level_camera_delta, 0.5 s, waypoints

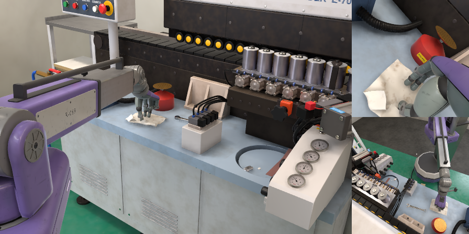R -114 619 1373, -1 100 -2, 40 2 92, 29, tips 15 25 122, 24 69 122, 7 69 122, -9 31 78, -18 32 70. Camera 669, 1 41 91, 100 -2 0

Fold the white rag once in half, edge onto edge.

R496502492499500500520t499493500i500508501m500517501r500500500l501500500
